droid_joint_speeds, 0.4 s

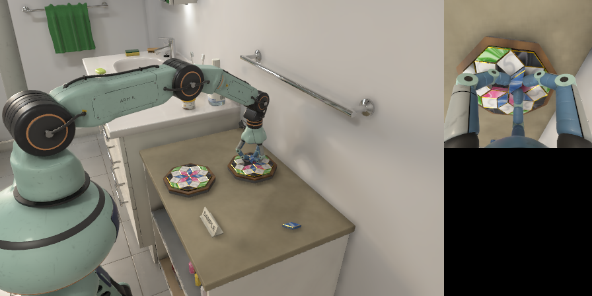R joints -16 78 39 -1 58 42, 656 189 27, 0 0 -100, 90 -43 0, 21, tips 0 -21 132, 14 9 132, -15 9 132. Torso joints 319. Base. Camera 73 -761 732, 37 78 -51, 90 -43 -1

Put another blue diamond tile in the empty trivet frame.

[0.00, 0.04, -0.07, 0.00, 0.03, -0.02, 0.96, 0.000, 0.000, 0.000, 0.000, 0.000, 0.000, 0.000, 0.000, 0.000, 0.000, 0.000, 0.000, 0.000]
